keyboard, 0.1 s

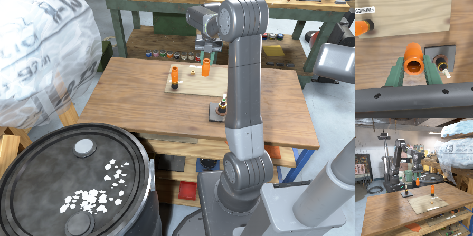R 132 658 947, 0 100 1, 99 0 -13, 31. Base. Camera 1725, 0 74 67, 100 0 0

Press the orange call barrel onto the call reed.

> d13 f1 s20 x10
